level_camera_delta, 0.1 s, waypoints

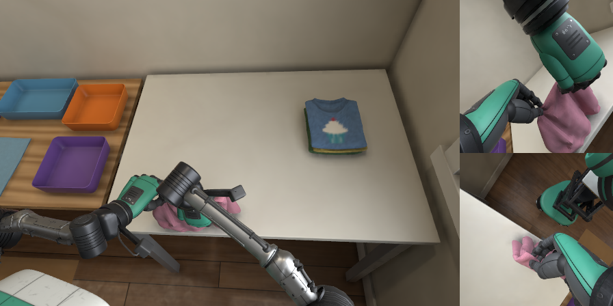R -107 664 301, 10 69 72, -9 72 -68, 1, tips 19 42 123, 23 59 126, 4 57 126, -13 51 121, -28 53 109. L -225 662 308, 14 94 31, -41 34 -85, 0, tips 16 -41 125, 21 -54 127, 2 -46 125, -12 -47 122, -28 -49 109. Base. Camera 1642, -8 84 54, 100 9 0

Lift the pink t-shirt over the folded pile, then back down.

R501526518503500500499t500524488i497482493m501491496r500500500l500501500 L501525518505500498500t504467484i498520492m502508496r500500500l500500500 B500500500
